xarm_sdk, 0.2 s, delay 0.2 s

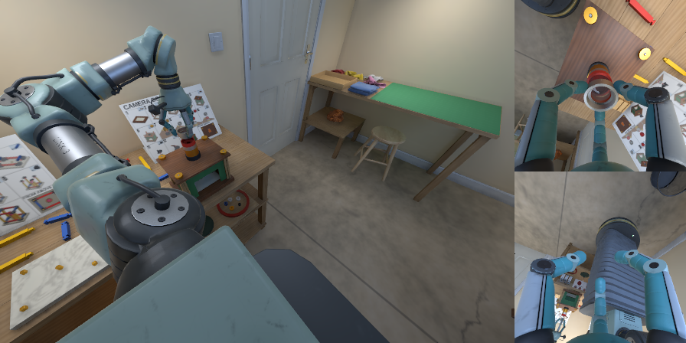R 336 -426 322, 0 29 -96, -100 0 0, 49, tips 0 -33 147, 28 16 147, -28 16 146. L 218 633 278, -3 0 -100, -90 44 3, 43, tips 0 31 146, 25 -15 146, -25 -15 146. Base. Head 50 45. Camera 75 63 605, 45 54 -71, 77 -64 0
right.set_servo_cartesian([335.9, -426.4, 322.5, 180.0, 16.8, -90.1])
right.set_gripper_position(295)
right.move_thumb(0.0, -32.6, 146.8)
right.move_index(28.3, 16.4, 146.6)
right.move_middle(-28.3, 16.2, 146.3)
left.set_servo_cartesian([218.4, 632.9, 278.4, 178.5, -0.8, -115.8])
left.set_gripper_position(258)
left.move_thumb(0.0, 30.5, 146.0)
left.move_index(24.6, -14.5, 146.0)
left.move_middle(-25.2, -15.5, 146.2)
base.move(0.0, 0.0, 0.0)
head.move(49.9, 44.9)

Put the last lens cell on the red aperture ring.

right.set_servo_cartesian([335.3, -426.5, 322.6, 180.0, 16.8, -90.1])
right.set_gripper_position(296)
right.move_thumb(0.0, -32.0, 146.8)
right.move_index(27.9, 16.1, 146.5)
right.move_middle(-28.4, 16.2, 146.3)
left.set_servo_cartesian([218.2, 632.5, 270.8, 179.0, -0.5, -115.8])
left.set_gripper_position(172)
left.move_thumb(0.0, 17.9, 141.3)
left.move_index(9.2, -6.6, 140.0)
left.move_middle(-8.9, -5.8, 139.7)
base.move(-0.2, 0.2, 0.0)
